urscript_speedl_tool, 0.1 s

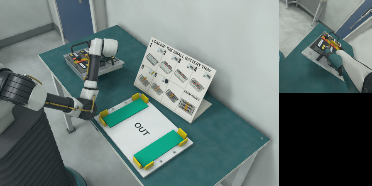R -217 952 1156, -1 100 -7, -51 5 86, 0, tips 54 100 77, 22 55 84, 5 52 77, -12 53 83, -32 66 89. Base. Camera 1104, -1 70 72, 100 1 0

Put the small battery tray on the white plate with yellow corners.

speedl(in_tool([-0.001, 0.011, 0.002, 0.00, 0.00, 0.00]), a=5)
rq_move(255)
set_thumb([0.000, 0.000, 0.000])
set_index([0.000, 0.000, 0.000])
set_middle([0.000, 0.000, 0.000])
set_ring([0.000, 0.000, 0.000])
set_little([0.000, 0.000, 0.000])
set_base([-0.016, -0.017, -0.01])
